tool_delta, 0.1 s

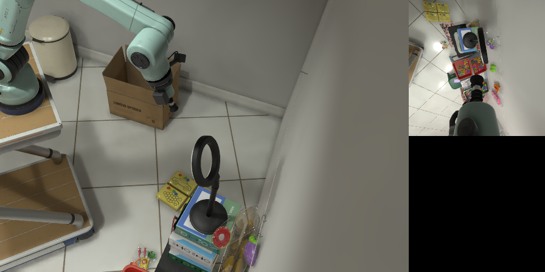R -9 852 721, 35 93 -11, 88 -37 -29, 40. Camera 2125, 7 80 60, 100 -9 0

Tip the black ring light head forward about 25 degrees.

R500490492502500500500
